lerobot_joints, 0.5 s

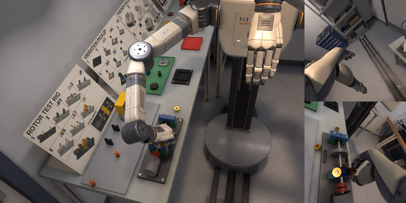R joints 84 36 -99 53 122 -101 -131, 565 -295 98, 1 0 -100, -84 55 0, 23, tips 14 28 125, 23 65 125, 6 67 125, -10 40 66, -22 39 59. L joints 108 11 -59 91 70 -115 70, 508 -7 487, 0 0 -100, -100 0 0, 96, tips 15 12 123, 21 -106 124, 4 -106 125, -13 -107 122, -28 -104 102. Torso joints 743. Base. Camera 1068 -37 948, -61 -32 -73, -30 94 -16
{"right_j1.pos": 84.3, "right_j2.pos": 36.3, "right_j3.pos": -99.2, "right_j4.pos": 53.0, "right_j5.pos": 121.9, "right_j6.pos": -101.4, "right_j7.pos": -130.8, "right_grip.pos": 24, "right_thumb_x.pos": 14.3, "right_thumb_y.pos": 27.5, "right_thumb_z.pos": 124.8, "right_index_x.pos": 23.5, "right_index_y.pos": 65.3, "right_index_z.pos": 125.4, "right_middle_x.pos": 5.8, "right_middle_y.pos": 66.6, "right_middle_z.pos": 124.9, "right_ring_x.pos": -9.7, "right_ring_y.pos": 40.3, "right_ring_z.pos": 65.6, "right_little_x.pos": -21.6, "right_little_y.pos": 39.3, "right_little_z.pos": 58.9, "left_j1.pos": 107.7, "left_j2.pos": 11.5, "left_j3.pos": -59.5, "left_j4.pos": 91.1, "left_j5.pos": 69.6, "left_j6.pos": -115.4, "left_j7.pos": 69.8, "left_grip.pos": 100, "left_thumb_x.pos": 15.0, "left_thumb_y.pos": 12.0, "left_thumb_z.pos": 123.1, "left_index_x.pos": 21.1, "left_index_y.pos": -105.7, "left_index_z.pos": 124.2, "left_middle_x.pos": 4.0, "left_middle_y.pos": -106.2, "left_middle_z.pos": 125.3, "left_ring_x.pos": -12.6, "left_ring_y.pos": -106.9, "left_ring_z.pos": 121.5, "left_little_x.pos": -28.2, "left_little_y.pos": -104.4, "left_little_z.pos": 102.2, "t1.pos": 743.4, "forward.pos": 0.0, "left.pos": 0.0, "turn_left.pos": 0.0}

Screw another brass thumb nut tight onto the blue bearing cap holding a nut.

{"right_j1.pos": 82.8, "right_j2.pos": 43.9, "right_j3.pos": -96.0, "right_j4.pos": 60.6, "right_j5.pos": 126.2, "right_j6.pos": -89.2, "right_j7.pos": -109.7, "right_grip.pos": 19, "right_thumb_x.pos": 15.7, "right_thumb_y.pos": 26.7, "right_thumb_z.pos": 124.7, "right_index_x.pos": 23.7, "right_index_y.pos": 62.0, "right_index_z.pos": 124.7, "right_middle_x.pos": 5.8, "right_middle_y.pos": 57.3, "right_middle_z.pos": 125.1, "right_ring_x.pos": -9.7, "right_ring_y.pos": 40.3, "right_ring_z.pos": 65.7, "right_little_x.pos": -21.4, "right_little_y.pos": 39.3, "right_little_z.pos": 59.0, "left_j1.pos": 107.8, "left_j2.pos": 11.4, "left_j3.pos": -59.5, "left_j4.pos": 91.0, "left_j5.pos": 69.6, "left_j6.pos": -115.4, "left_j7.pos": 69.8, "left_grip.pos": 100, "left_thumb_x.pos": 15.0, "left_thumb_y.pos": 12.0, "left_thumb_z.pos": 123.1, "left_index_x.pos": 21.1, "left_index_y.pos": -105.6, "left_index_z.pos": 124.2, "left_middle_x.pos": 4.0, "left_middle_y.pos": -106.2, "left_middle_z.pos": 125.3, "left_ring_x.pos": -12.6, "left_ring_y.pos": -106.9, "left_ring_z.pos": 121.5, "left_little_x.pos": -28.2, "left_little_y.pos": -104.4, "left_little_z.pos": 102.2, "t1.pos": 743.0, "forward.pos": 0.1, "left.pos": 0.0, "turn_left.pos": 0.0}
